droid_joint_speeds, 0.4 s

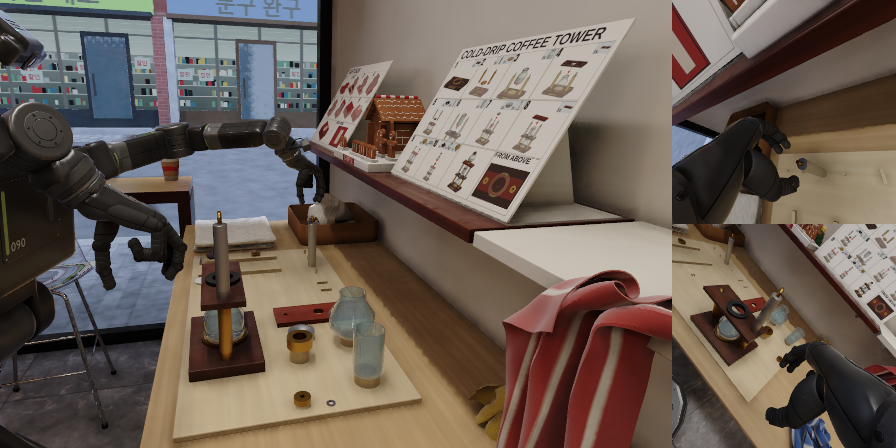R joints 138 68 -110 136 95 -62 35, 362 -179 1034, 0 1 -100, 82 57 0, 63, tips 15 8 125, 24 85 126, 6 86 126, -10 40 66, -22 39 59. L joints 116 68 -104 81 66 -75 60, 557 532 990, 0 -1 -100, -72 -69 1, 41, tips 15 -19 125, 24 -75 126, 6 -75 126, -10 -40 66, -22 -39 60. Torso joints 235. Base. Camera 642 -770 1281, 0 96 -27, 100 1 2

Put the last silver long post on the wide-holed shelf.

[0.00, 0.00, 0.00, 0.00, 0.00, 0.00, 0.00, 0.35, 0.000, 0.000, 0.000, 0.000, 0.000, 0.000, 0.000, 0.000, 0.000, 0.000, 0.000, 0.000, 0.000, 0.000, 0.000, -0.15, -0.03, -0.02, -0.09, -0.08, 0.06, 0.19, 0.57, 0.000, 0.000, 0.000, 0.000, 0.000, 0.000, 0.000, 0.000, 0.000, 0.000, 0.000, 0.000, 0.000, 0.000, 0.000, 0.000, 0.000, 0.000, 0.000]
